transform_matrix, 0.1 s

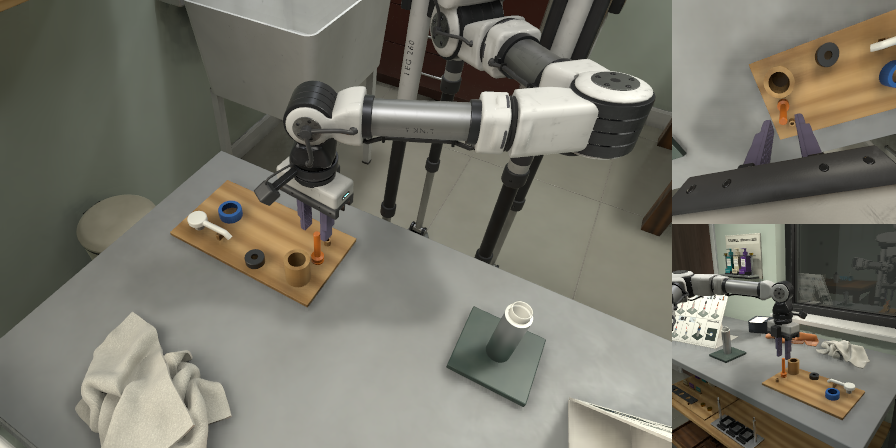R 657 -24 99, 0 0 -100, 1 -100 0, 31. Base. Camera 1050 299 678, -54 -39 -75, -59 80 1
matrix: 1.000 0.010 -0.003 0.657 0.010 -1.000 -0.001 -0.024 -0.003 0.000 -1.000 0.099; gripper: 0.031
base: 0.000 0.000 0.000

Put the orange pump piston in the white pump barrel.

matrix: 1.000 0.010 -0.002 0.658 0.010 -1.000 0.000 -0.023 -0.002 0.000 -1.000 0.090; gripper: 0.027
